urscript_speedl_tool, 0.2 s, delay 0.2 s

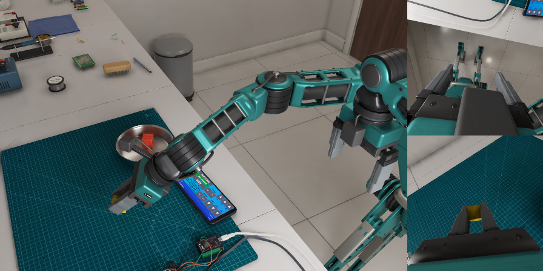R -188 658 567, -72 69 2, 3 0 100, 27. L 281 529 537, 0 100 0, -45 0 89, 94. Camera 726, 0 64 77, 100 1 0

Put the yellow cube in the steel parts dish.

speedl(in_tool([0.005, 0.117, -0.031, 0.00, 0.00, 0.00]), a=5) # right
rq_move(208) # right
speedl(in_tool([0.000, 0.000, 0.000, 0.00, 0.00, 0.00]), a=5) # left
rq_move(0) # left
